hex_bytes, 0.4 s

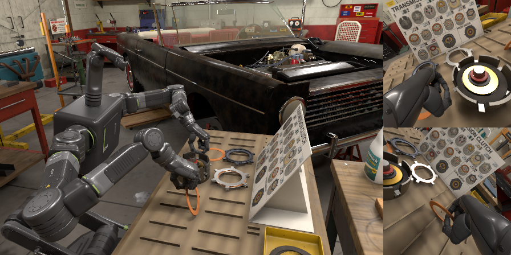R -30 544 747, 0 100 0, 100 0 8, 0, tips 17 40 106, 19 51 108, 7 45 63, -10 43 56, -22 42 51. L 15 586 1054, -8 95 -29, -96 0 28, 0, tips 17 -40 106, 19 -50 107, 7 -44 68, -10 -41 60, -21 -41 55. Base. Camera 642, -1 40 92, 100 3 0

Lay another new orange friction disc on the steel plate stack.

7FB90C728800800800FFF800800800800800800800800800800800800800800800800800800800800800FFF800800800800800800800800800800800800800800800800800800
